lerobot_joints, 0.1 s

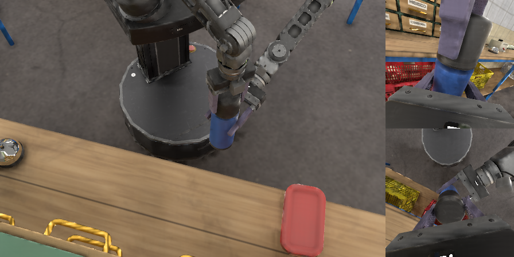R joints -28 29 -17 96 -13 61 23, 522 -119 91, 0 -1 -100, 7 100 -1, 72. L joints 43 81 55 111 3 1 -106, 526 -137 -4, 31 -90 -30, -95 -32 0, 73. Torso joints 535. Camera 984 -481 1024, -41 23 -88, 49 87 -1
{"right_j1.pos": -28.2, "right_j2.pos": 29.2, "right_j3.pos": -17.3, "right_j4.pos": 95.9, "right_j5.pos": -13.2, "right_j6.pos": 61.2, "right_j7.pos": 23.4, "right_grip.pos": 65, "left_j1.pos": 43.3, "left_j2.pos": 81.1, "left_j3.pos": 54.6, "left_j4.pos": 111.4, "left_j5.pos": 3.3, "left_j6.pos": 0.6, "left_j7.pos": -106.2, "left_grip.pos": 66, "t1.pos": 535.0}

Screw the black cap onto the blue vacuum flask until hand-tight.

{"right_j1.pos": -32.0, "right_j2.pos": 30.1, "right_j3.pos": -22.5, "right_j4.pos": 95.9, "right_j5.pos": -9.9, "right_j6.pos": 60.7, "right_j7.pos": 47.9, "right_grip.pos": 58, "left_j1.pos": 44.0, "left_j2.pos": 81.5, "left_j3.pos": 55.1, "left_j4.pos": 113.8, "left_j5.pos": 3.2, "left_j6.pos": -4.4, "left_j7.pos": -106.0, "left_grip.pos": 59, "t1.pos": 535.2}
